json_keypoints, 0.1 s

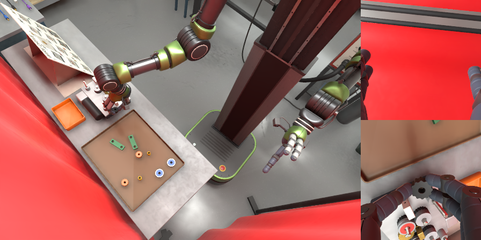R 512 -406 953, 32 -12 -94, 90 -27 35, 17, tips 0 -18 144, 12 14 146, -12 17 146. L 359 215 1216, 100 0 7, 7 0 -100, 126, tips 0 75 145, 12 -74 147, -12 -74 147. Base. Camera 715 82 1857, -36 -24 -90, -67 74 7
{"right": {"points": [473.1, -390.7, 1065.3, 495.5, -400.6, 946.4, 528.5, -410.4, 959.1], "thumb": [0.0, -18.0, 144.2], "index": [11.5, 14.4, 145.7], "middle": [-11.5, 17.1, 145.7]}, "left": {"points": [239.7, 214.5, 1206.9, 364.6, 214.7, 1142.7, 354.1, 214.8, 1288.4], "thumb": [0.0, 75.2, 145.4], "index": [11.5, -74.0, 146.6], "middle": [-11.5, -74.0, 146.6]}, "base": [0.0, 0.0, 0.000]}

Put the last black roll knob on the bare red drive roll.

{"right": {"points": [452.8, -444.1, 1080.0, 469.6, -460.2, 961.8, 490.7, -455.8, 966.2], "thumb": [0.0, -2.2, 138.3], "index": [11.5, 0.8, 140.6], "middle": [-11.5, 3.4, 140.8]}, "left": {"points": [239.7, 214.6, 1206.8, 364.7, 214.7, 1142.7, 354.1, 215.0, 1288.4], "index": [11.5, -74.1, 146.5], "middle": [-11.5, -74.1, 146.5]}, "base": [0.1, -0.1, 0.000]}
